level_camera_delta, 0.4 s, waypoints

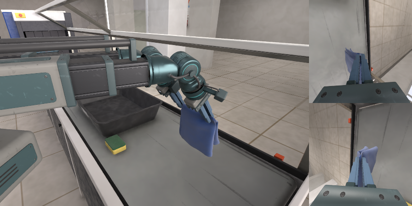R 183 298 519, 47 81 35, -65 58 -49, 9. L 102 298 629, 47 81 35, 65 -58 49, 4. Camera 529, 0 42 91, 100 1 0

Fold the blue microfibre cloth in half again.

R485532488479500529499 L485532489478500528501
